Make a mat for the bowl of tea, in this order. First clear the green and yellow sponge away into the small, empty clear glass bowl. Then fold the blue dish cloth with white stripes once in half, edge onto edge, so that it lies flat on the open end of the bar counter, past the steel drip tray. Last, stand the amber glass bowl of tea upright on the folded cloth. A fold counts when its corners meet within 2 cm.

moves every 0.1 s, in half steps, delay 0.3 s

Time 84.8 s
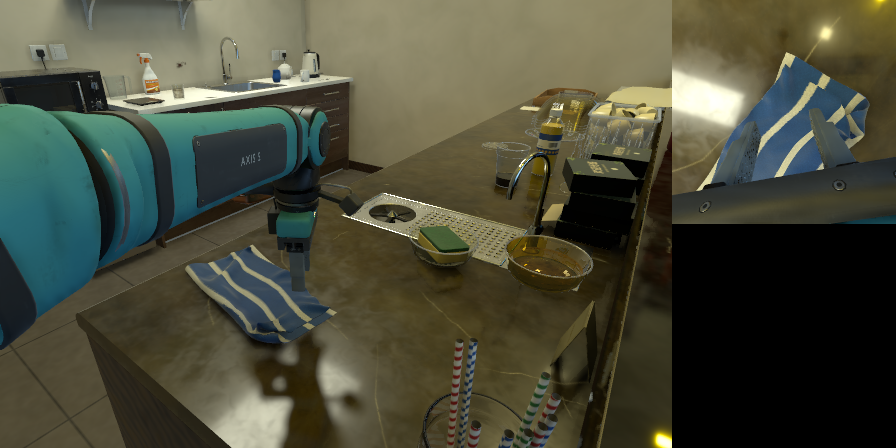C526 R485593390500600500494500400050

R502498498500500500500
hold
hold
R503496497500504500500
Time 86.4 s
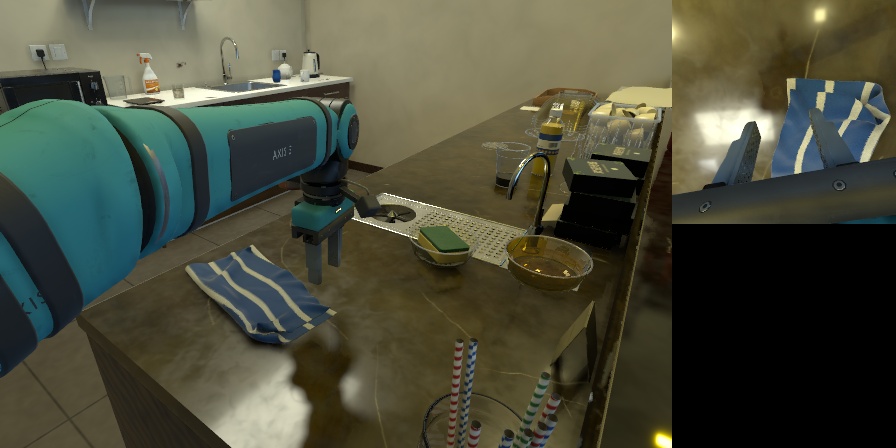C526 R495590390499600500448500415050

R531490499500546498500
R531490499500546498500
R528488498500546500497
R530488497500546500500
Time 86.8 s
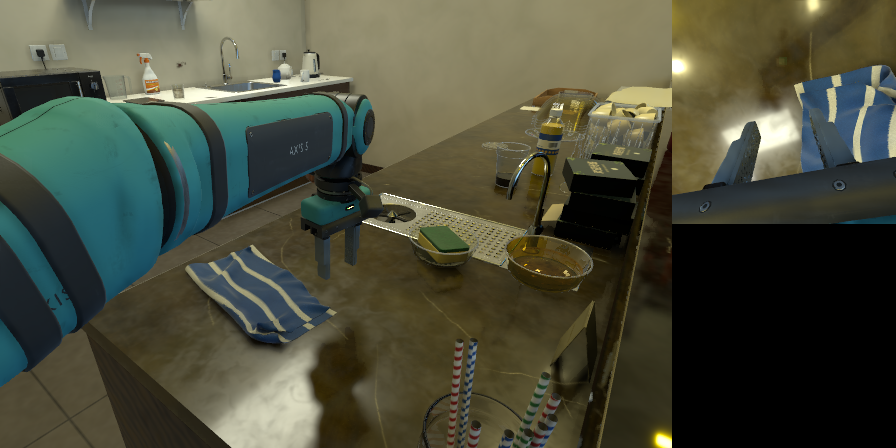C526 R500588390499600500426500433050

R531488499500546500500
R531488499500546498500
R531490499500546500500
R529490500500546500500
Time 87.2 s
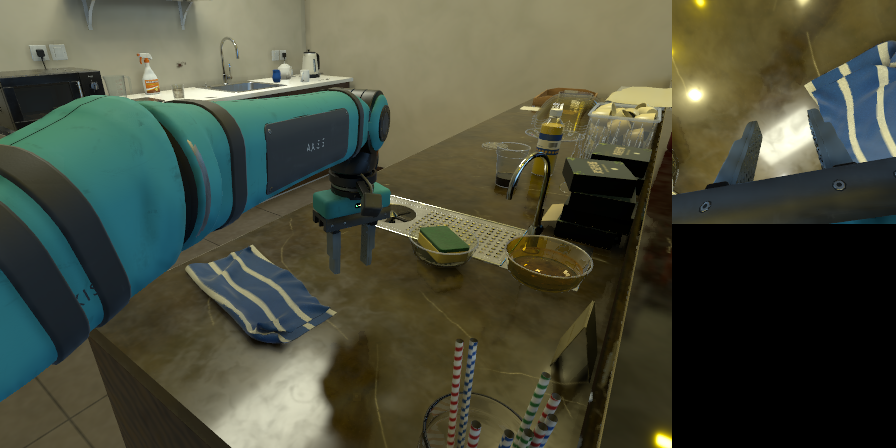C526 R505587391499600500410499456047

R531490499500546500500
R531490499500546498500
R530490497500548498500
R528490498500548500500
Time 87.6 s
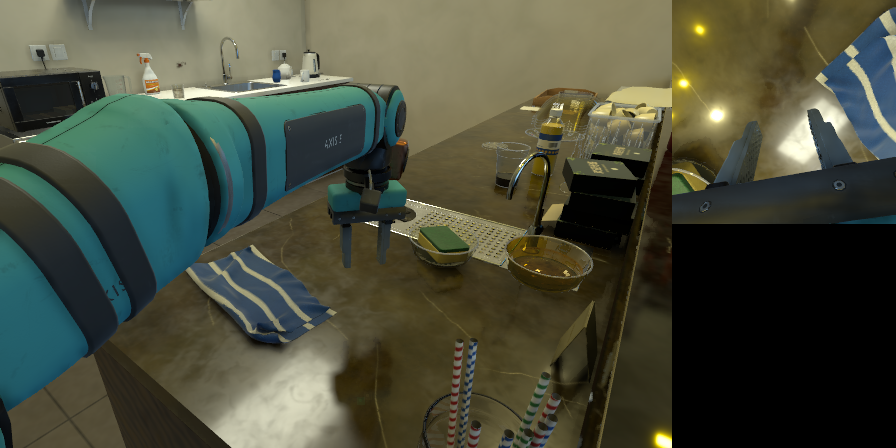C526 R510586391499600500401499483047

R529488500500546500500
R531488499500546500500
R531488499500546498500
R531490499500546500500
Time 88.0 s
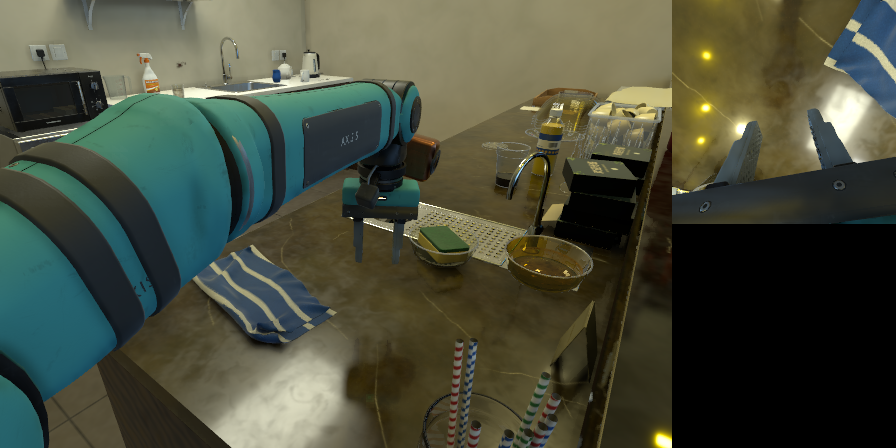C526 R516584391499600500401499512047

R529490500500546500500
R529490500500546500500
R529490500500546498500
R531488499500546498500
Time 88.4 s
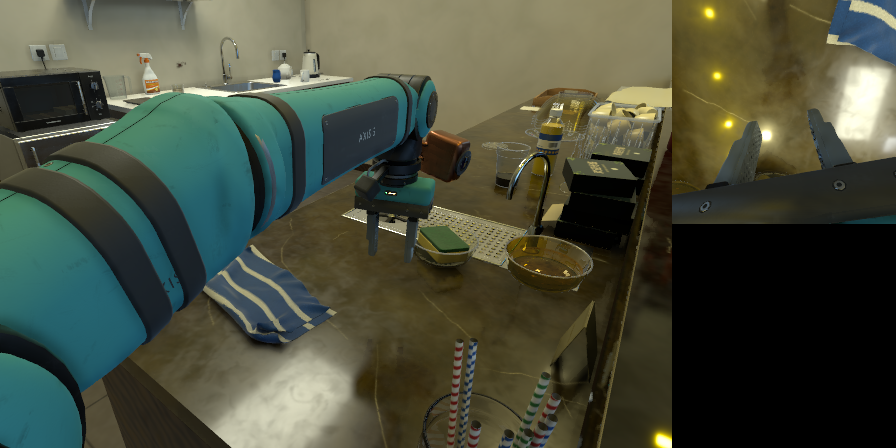C526 R521583391499600500408499539047

R531488499500546500500
R531488499500546500500
R529490500500546500500
R529490500500546500500
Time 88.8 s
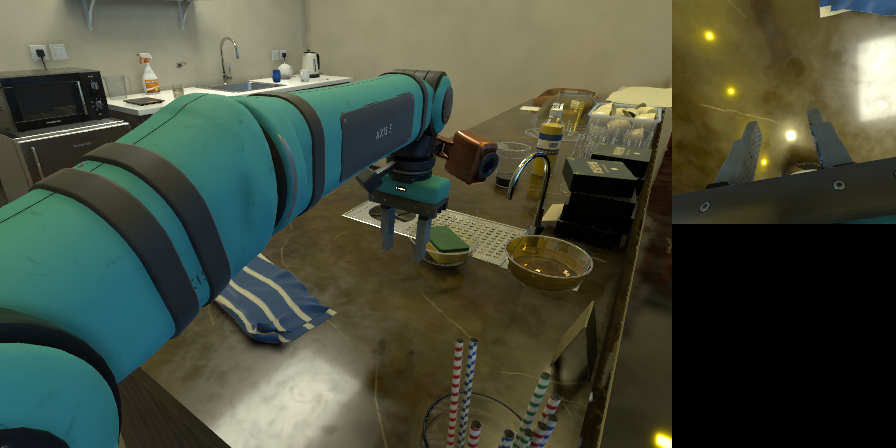C526 R526581392500600500423500563047

R530490497500546500500
R530490497500546500500
R531490499502546500497
R531490499502546500500
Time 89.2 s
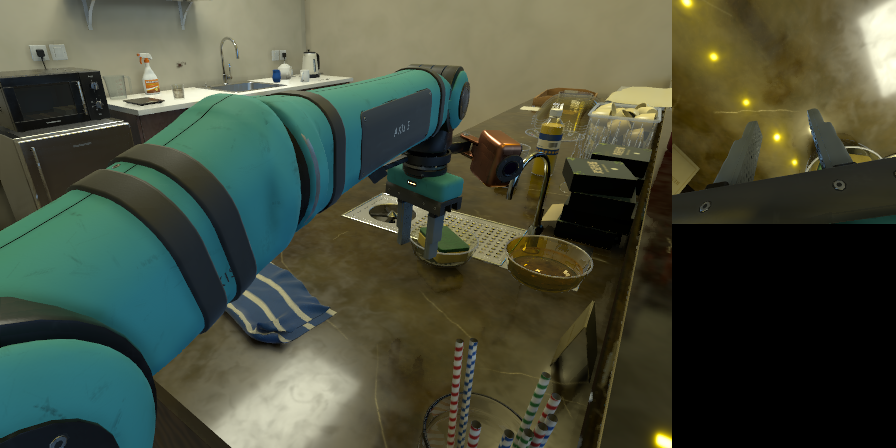C526 R531580392499600500443499582047

R531492499502546500500
R533494499502546500500
R533494501504546499500
R534492498504546499500
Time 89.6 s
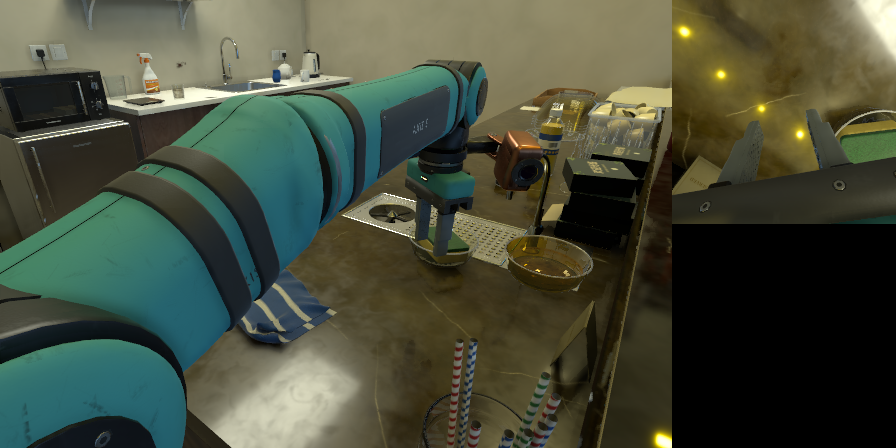C526 R537578392499600501469499595044

R534492498504546499500
R534494498503546497500
R536496498505546497500
R536496498507546496500
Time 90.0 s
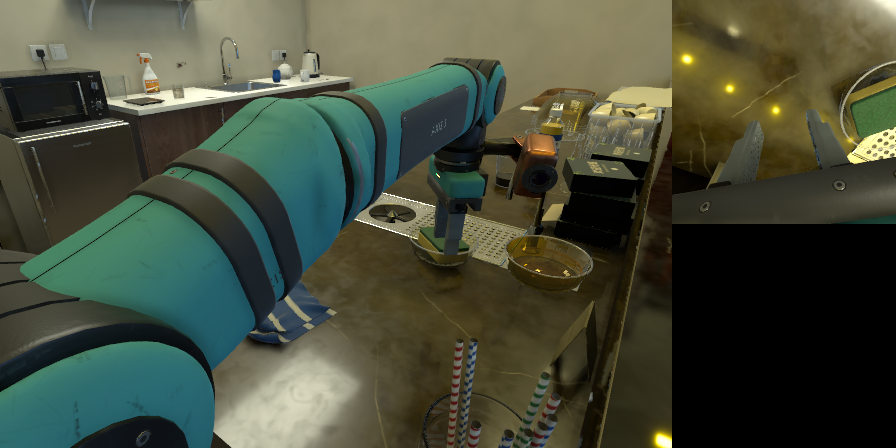C526 R543578392500600503497497600044

R538496497509546494497
R541500499509544494500
R543502498510544491500
R549504497510544490500
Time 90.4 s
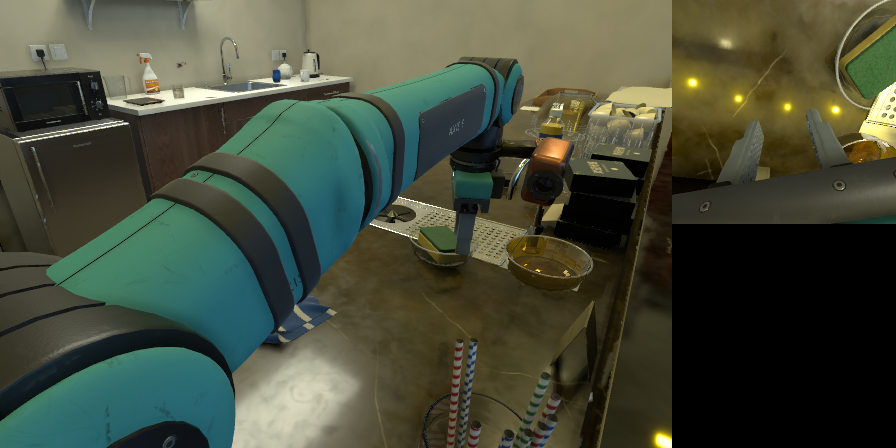C526 R549577392503600506525493597044

R554506496511544487500
R563512498511542485500
R575518503511540485500
R586526509507536486500
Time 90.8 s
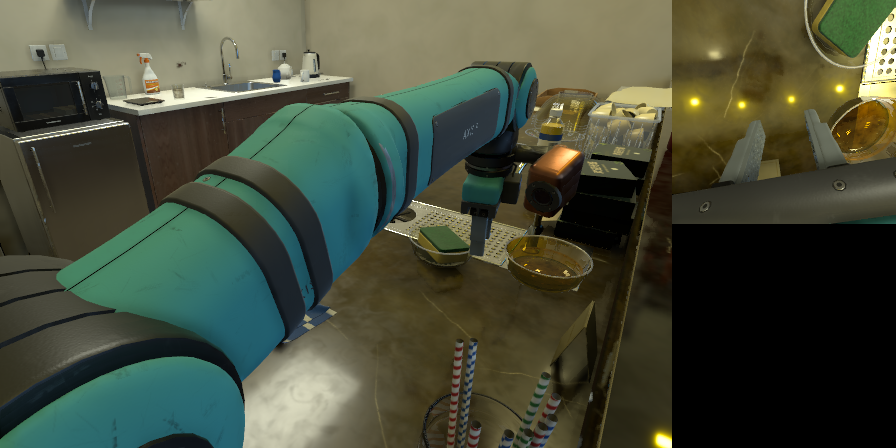C526 R557578392511599510549486586041

R589528514506528488500
R575526514505518493500
R554516510
R528508504
